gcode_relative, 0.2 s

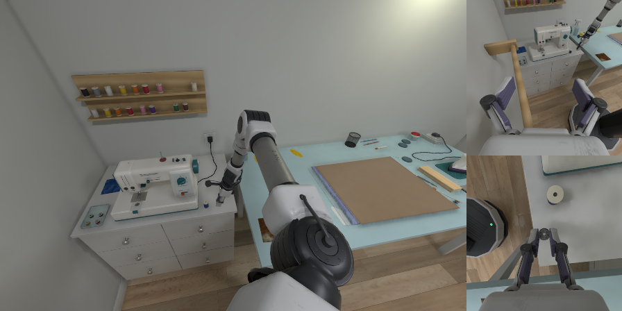R 494 -499 64, 26 22 -94, 64 -77 -1, 19. L 514 355 501, 41 -84 -35, -91 -42 -4, 96. Camera 104 -71 844, 44 -64 -63, -82 -57 0

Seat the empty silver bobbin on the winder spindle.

T1 G91 G1 X12.2 Y16.4 Z22.9 A-0.1 B-0.7 C1.0 S9.5
T2 G91 G1 X-0.4 Y-0.3 Z0.2
